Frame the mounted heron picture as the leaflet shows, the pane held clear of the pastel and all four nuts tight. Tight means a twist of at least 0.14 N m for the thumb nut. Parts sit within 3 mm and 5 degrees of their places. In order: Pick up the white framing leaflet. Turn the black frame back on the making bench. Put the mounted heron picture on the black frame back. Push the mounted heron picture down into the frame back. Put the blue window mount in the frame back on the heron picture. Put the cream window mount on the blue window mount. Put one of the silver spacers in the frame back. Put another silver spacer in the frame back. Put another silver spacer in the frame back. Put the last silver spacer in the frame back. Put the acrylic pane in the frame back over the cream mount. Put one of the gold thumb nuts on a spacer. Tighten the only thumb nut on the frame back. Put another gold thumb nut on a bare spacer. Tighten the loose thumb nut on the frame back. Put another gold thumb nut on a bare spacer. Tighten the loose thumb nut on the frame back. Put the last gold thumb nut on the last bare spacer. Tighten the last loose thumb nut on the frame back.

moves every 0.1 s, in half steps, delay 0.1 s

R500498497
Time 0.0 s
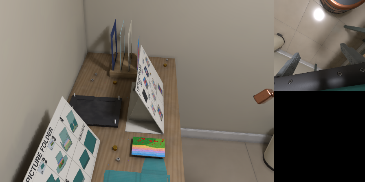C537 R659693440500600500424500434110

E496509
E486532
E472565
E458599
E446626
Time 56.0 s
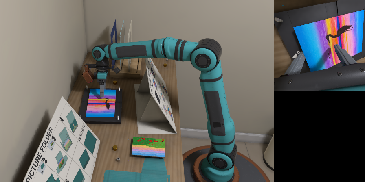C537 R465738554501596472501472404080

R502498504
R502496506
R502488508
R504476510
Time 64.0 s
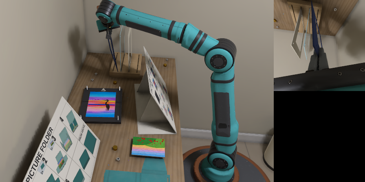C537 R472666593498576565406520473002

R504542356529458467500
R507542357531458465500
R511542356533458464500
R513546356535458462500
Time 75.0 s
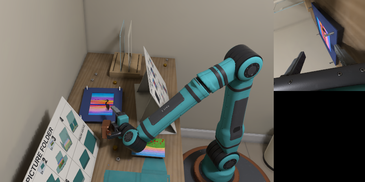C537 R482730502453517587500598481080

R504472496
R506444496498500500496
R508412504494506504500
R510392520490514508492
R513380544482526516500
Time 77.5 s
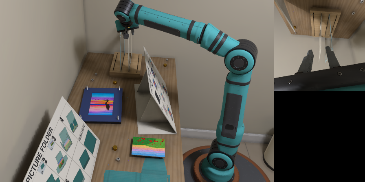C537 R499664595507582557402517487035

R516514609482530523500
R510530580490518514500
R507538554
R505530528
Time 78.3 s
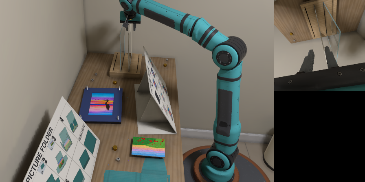C537 R502670617504589546400502506030

hold
hold
R502514508
R503532516
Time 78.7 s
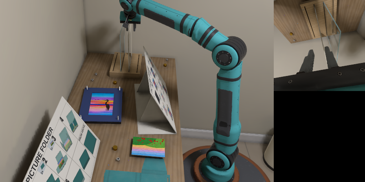C537 R502670617504589546400502506030

R501548526
R502554528
R502550526
R503540520500500502500
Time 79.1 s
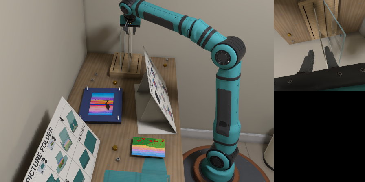C537 R502678622504589546400502506030

R503524512
hold
R502502502
R502500500500500500470
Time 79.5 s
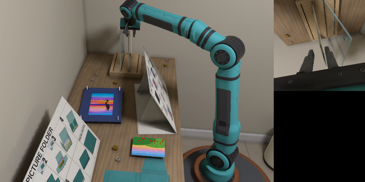C537 R502682624504589546400501506030

hold
hold
hold
hold
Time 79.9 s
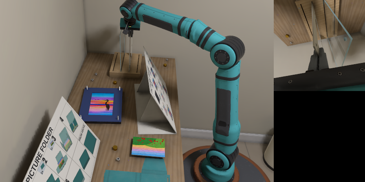C537 R502682624504589546400501506002

hold
R504478500
R502458500
R502440500
R502432498
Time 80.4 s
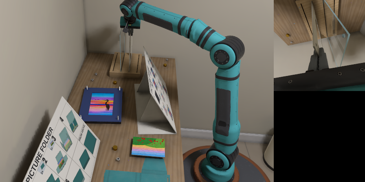C537 R502679624504589546400501506002

R502424494
R503420482
R499432442
R494452400
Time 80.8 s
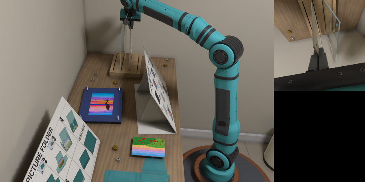C537 R502667622504589546400501506002

R490466362
R491472346
R493482344504496496500
R495492348508492492500
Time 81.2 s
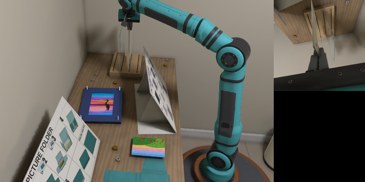C537 R500662601504588547400501506002

R496506350513486487500
R496516350517482483500
R492524352522476481500
R488530354524472478500
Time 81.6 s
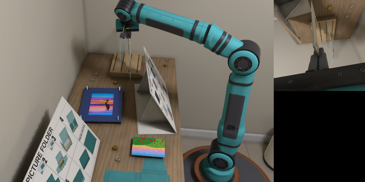C537 R499663577507584554400509499002

R482536355527466477500
R476538356530462476500
R469538362533456477500
R461540372534452475500
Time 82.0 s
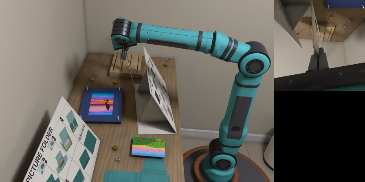C537 R495669553505573568404523482002

R460542387534450473500
R463546401535450470500
R469546416536450468500
R473546427535452467500
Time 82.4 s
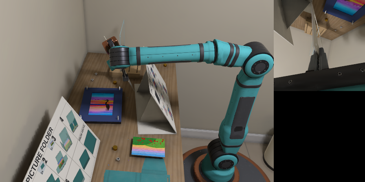C537 R489676535495558581417543464002

R479548435535454463500
R482550440536456463500
R483552443537456459500
R486554447535456459500
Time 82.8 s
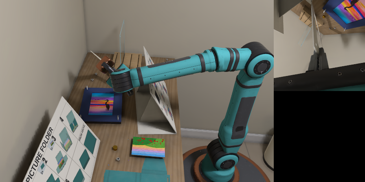C537 R484684524483543589439566456002

R486556449534458458500
R487558454535458459500
R484564459537458457500
R484572466535458458500
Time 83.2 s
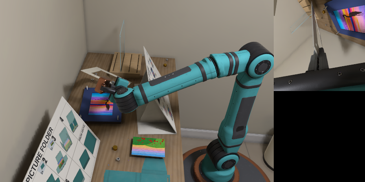C537 R482694516470530590468586461002

R484578475533462461500
R486582485529468467500
R490578491519476474500
R494570493512484484500
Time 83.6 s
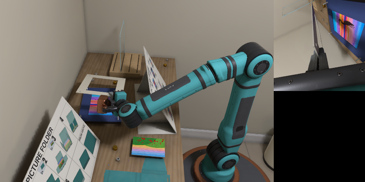C537 R479707512456521587495596474002

R498560496507492491500
R502550498
R502532498
R504518500
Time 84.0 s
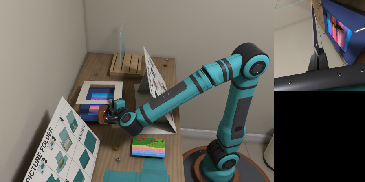C537 R478717512453520586502598478002

hold
hold
hold
hold
R500506500500500502500
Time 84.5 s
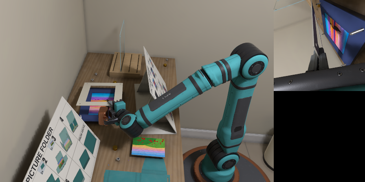C537 R478719512453520586502597478002

R500514500500500504500
R500520500
R502516500
R502514500502500502500
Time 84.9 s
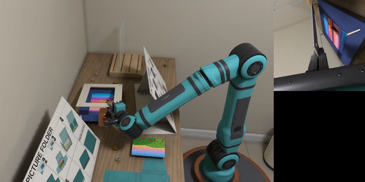C537 R478721512453520586500597477002

R502512500
R502512500
R502510498
R502506498502500500500
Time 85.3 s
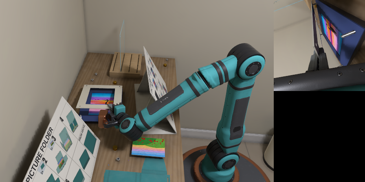C537 R477724512453519586500598478002

hold
hold
hold
R504506500
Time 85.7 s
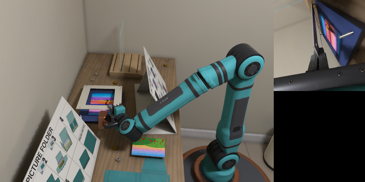C537 R477725512453519586500598479002

R504514500502500502500
R504522500
R502522500504500500514
R502516500502500500509
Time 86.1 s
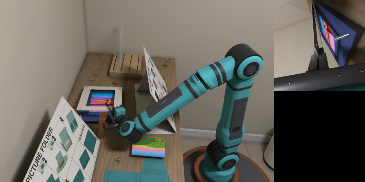C537 R478727512453518586500598479003

hold
hold
R502498500500500500515
R502498498
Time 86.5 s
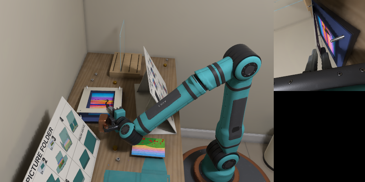C537 R478729512453518586500598480011

hold
hold
R502496498500500500514
hold
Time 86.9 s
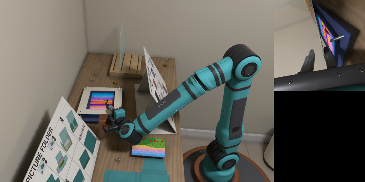C537 R477729511453518586500598480036

R502496498500500500512
hold
R502498498500500500513
hold
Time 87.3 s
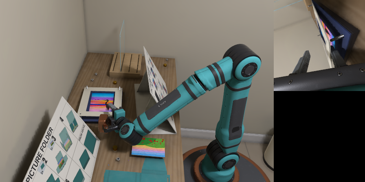C537 R477729511453518587500598480063

R502498498500500502512
hold
R504496498
R506496494500500500500
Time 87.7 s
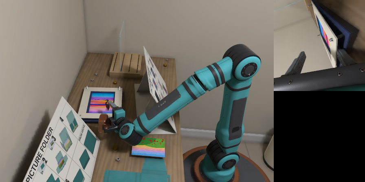C537 R477729511453517587500598480078

R508496490
R512496482
R514496474
R520498468
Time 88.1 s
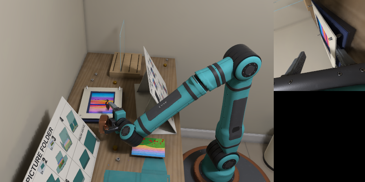C537 R478729509453517586500598480078

R524498464
R524500466
R520498470
hold
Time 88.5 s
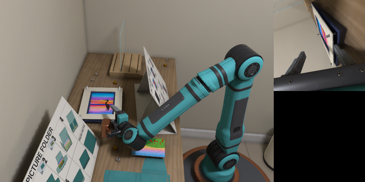C537 R482729504453517586500598480078

hold
hold
hold
R506470496
R510444494498502500494
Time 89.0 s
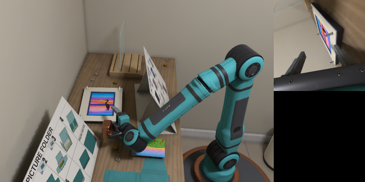C537 R482729502453517586500598480078

R514422486490508504500
R516420478480516506493
R517438467466526511500
R520460456457534514494
